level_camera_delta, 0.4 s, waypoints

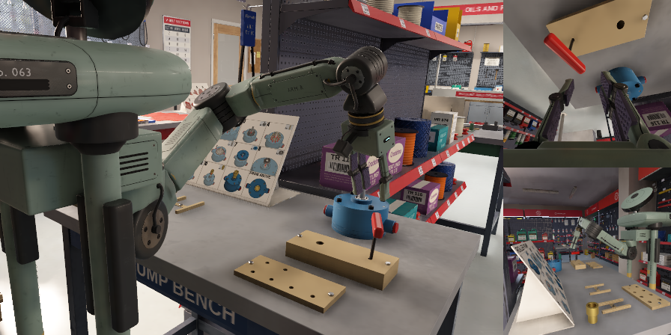R 254 221 768, 26 93 26, -60 -6 80, 44. Base. Camera 399, 1 24 97, 100 -3 0

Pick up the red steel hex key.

R499502470502453492505 B500500500
